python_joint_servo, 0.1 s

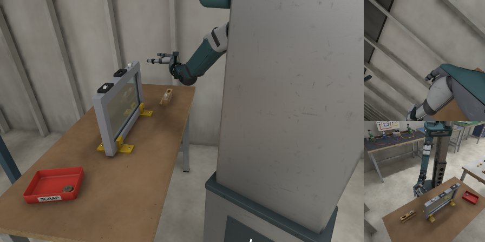R joints -70 134 1 -48 92, 284 695 1018, -29 95 7, 96 29 0, 62, tips 15 -5 124, 15 99 126, 7 44 74. Torso joints 994. Base. Camera -505 -68 1343, 67 52 -53, 60 -80 -2
arm.servo_j([-1.219, 2.336, 0.020, -0.839, 1.612])
arm.gripper.move(0.062)
arm.move_thumb(0.015, -0.005, 0.124)
arm.move_index(0.015, 0.099, 0.126)
arm.move_middle(0.007, 0.044, 0.074)
torso.move(0.994)
base.move(0.000, 0.000, 0.000)

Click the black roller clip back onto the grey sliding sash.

arm.servo_j([-1.220, 2.342, 0.008, -0.834, 1.612])
arm.move_index(0.015, 0.099, 0.125)
base.move(0.004, 0.000, 0.012)
